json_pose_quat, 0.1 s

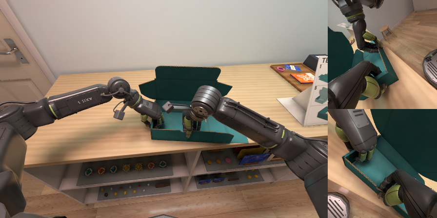R 442 -10 904, -28 -7 -96, 93 25 -28, 0, tips 15 38 124, 22 52 125, 4 50 125, -14 47 122, -28 49 109. L 457 138 889, 0 0 -100, -18 98 0, 4, tips 14 -40 122, 20 -58 123, 4 -59 124, -13 -60 122, -28 -61 109. Base. Head 12 46. Camera 101 17 1383, 68 14 -72, 20 -98 0
{"right": {"position": [0.442, -0.010, 0.904], "rotation": [0.089, -0.601, -0.786, 0.113], "gripper": 0.000, "thumb": [0.015, 0.038, 0.124], "index": [0.022, 0.052, 0.125], "middle": [0.004, 0.050, 0.125], "ring": [-0.014, 0.047, 0.122], "little": [-0.028, 0.049, 0.109]}, "left": {"position": [0.457, 0.138, 0.889], "rotation": [0.000, -0.091, 0.996, 0.000], "gripper": 0.004, "thumb": [0.014, -0.040, 0.122], "index": [0.020, -0.058, 0.123], "middle": [0.004, -0.059, 0.124], "ring": [-0.013, -0.060, 0.122], "little": [-0.028, -0.061, 0.109]}, "base": [0.000, 0.000, 0.000], "head": [0.201, 0.801]}

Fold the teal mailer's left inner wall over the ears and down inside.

{"right": {"position": [0.441, -0.010, 0.900], "rotation": [0.090, -0.602, -0.785, 0.116], "thumb": [0.019, 0.069, 0.109], "index": [0.020, 0.037, 0.118], "middle": [0.005, 0.044, 0.123], "ring": [-0.011, 0.040, 0.118]}, "left": {"position": [0.456, 0.138, 0.884], "rotation": [-0.002, -0.091, 0.996, 0.001], "gripper": 0.000, "thumb": [0.018, -0.060, 0.113], "index": [0.020, -0.044, 0.118], "middle": [0.004, -0.054, 0.122], "ring": [-0.012, -0.055, 0.120], "little": [-0.027, -0.059, 0.108]}, "head": [0.200, 0.800]}
